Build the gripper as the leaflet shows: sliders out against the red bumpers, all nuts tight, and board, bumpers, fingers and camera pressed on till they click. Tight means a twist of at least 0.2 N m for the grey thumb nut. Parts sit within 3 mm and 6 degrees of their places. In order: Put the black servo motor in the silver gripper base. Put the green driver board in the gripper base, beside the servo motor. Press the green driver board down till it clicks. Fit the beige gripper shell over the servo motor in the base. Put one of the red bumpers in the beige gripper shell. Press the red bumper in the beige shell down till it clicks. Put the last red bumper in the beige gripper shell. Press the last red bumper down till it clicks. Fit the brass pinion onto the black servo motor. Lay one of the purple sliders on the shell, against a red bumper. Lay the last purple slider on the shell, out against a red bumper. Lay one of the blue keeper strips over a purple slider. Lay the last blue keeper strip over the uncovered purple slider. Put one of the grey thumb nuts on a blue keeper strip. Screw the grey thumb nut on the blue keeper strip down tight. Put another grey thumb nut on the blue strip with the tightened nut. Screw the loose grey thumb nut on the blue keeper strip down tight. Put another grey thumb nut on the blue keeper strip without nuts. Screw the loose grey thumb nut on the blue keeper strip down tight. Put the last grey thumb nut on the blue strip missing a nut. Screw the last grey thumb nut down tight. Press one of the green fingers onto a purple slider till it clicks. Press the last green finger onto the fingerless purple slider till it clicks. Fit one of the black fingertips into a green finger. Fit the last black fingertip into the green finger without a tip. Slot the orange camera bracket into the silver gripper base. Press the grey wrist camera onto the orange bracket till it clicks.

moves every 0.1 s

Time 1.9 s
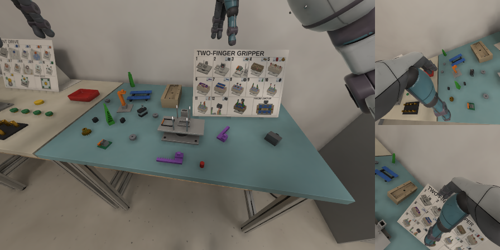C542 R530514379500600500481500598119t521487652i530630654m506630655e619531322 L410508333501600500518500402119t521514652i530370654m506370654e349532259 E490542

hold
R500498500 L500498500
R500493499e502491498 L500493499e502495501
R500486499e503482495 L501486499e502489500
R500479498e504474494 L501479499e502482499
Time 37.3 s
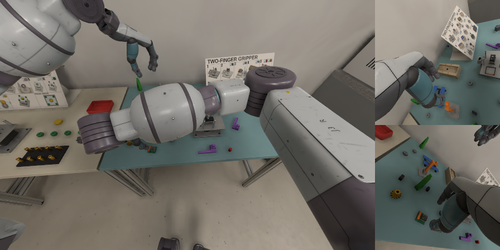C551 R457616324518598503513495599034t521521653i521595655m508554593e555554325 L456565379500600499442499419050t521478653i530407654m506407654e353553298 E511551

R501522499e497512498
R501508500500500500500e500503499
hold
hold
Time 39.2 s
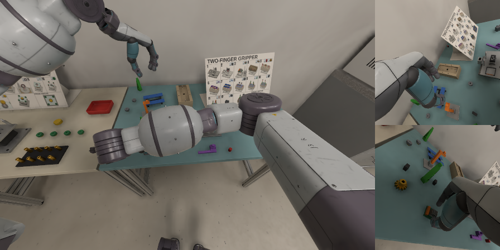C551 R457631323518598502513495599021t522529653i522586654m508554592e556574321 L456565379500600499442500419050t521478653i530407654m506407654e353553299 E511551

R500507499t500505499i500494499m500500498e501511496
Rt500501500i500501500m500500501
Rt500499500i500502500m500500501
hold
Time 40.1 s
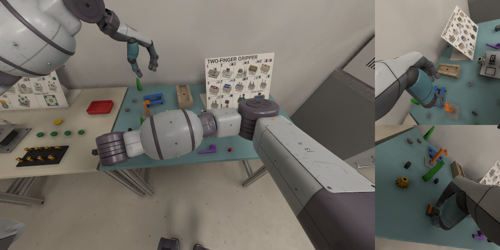C551 R457633323518598503513495599016t521533653i523584655m509555593e556576320 L456565379500600499442500419050t521478653i530407654m506407654e353553299 E511551

Rt500504500i501496500
Ri501496500
Rt500503500i501496500
Rt500503500i500496500
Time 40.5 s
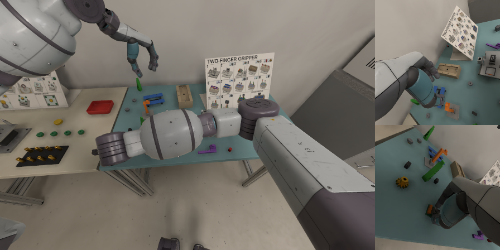C551 R457633323518598503513495599010t522537653i524579655m509555593e556576320 L456565379500600499442500419050t521478653i530407654m506407654e353553299 E511551

Rt500504500i500496500
Rt500504500i500496500
Rt499504500i500496500
Rt500501499i500498499
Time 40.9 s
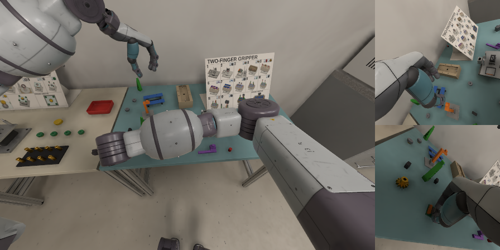C551 R457633323518598503513495599005t522540653i524576655m509555593e556576320 L456565379500600499442500419050t521478653i530407654m506407654e353553299 E511551

Rt500506498i501493498m500499497
Rt502512496i502488496m500499496
R500499500t502513496i502488496
R500497500t502513496i502488496m500500496
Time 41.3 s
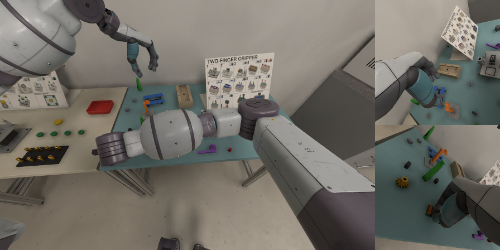C551 R457632323518598503513495599003t521541653i524574654m509554590e556576320 L456565379500600499442500419050t521478653i530407654m506407654e353553299 E511551

R500493500m500500496
R500489500m500500496e499492503
R500485500m500500496e499485505
R500480500e498478507
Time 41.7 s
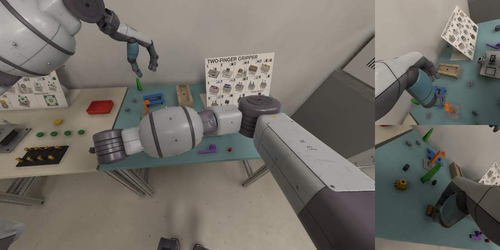C551 R457628323518598503513495599003t522541652i524574654m509554585e556573321 L456565379500600499442500419050t521478653i530407654m506407654e353553299 E511551

R500482501m500500496e498480506
R499490500e499489503
Rm500500496
R500500500
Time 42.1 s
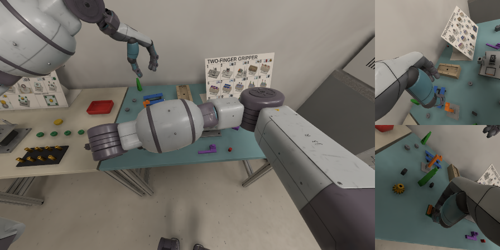C551 R457624324518598503513495599003t522541652i524574654m509554581e556568323 L456565379500600499442500419050t521478653i530407654m506407654e353553299 E511551

hold
R502499501m500502499
R512496507500499500500e514488502
R524493514500498500500e527466506
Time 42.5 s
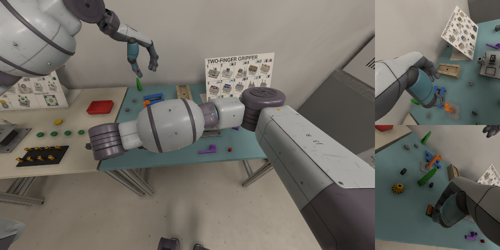C551 R459623324518598503512495599004t522541652i524574654m509556579e558567323 L456565379500600499442500419050t521478653i530407654m506407654e353553299 E511551

R537490522500498500500e539445507
R542488524500497500500e546450502
R545487526500497501500e553467494
R545488525499497501500e555481489
